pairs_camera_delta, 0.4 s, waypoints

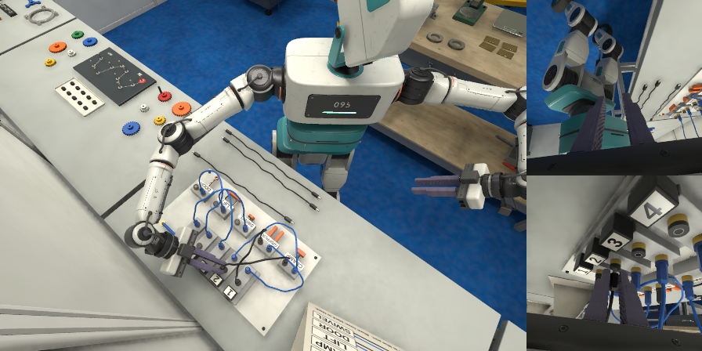R -132 280 807, 71 49 51, 24 -84 48, 14. L 491 34 837, -60 4 80, -53 73 -44, 28. Base. Camera 1767, 0 -49 -87

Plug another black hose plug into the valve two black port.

R: position x=-1 y=+3 z=+3 rotation rx=+0.2 ry=-0.6 rz=+0.3 grip=-13 | L: position x=+0 y=+0 z=+0 | base forward=+0 left=+0 turn_left=+0.0
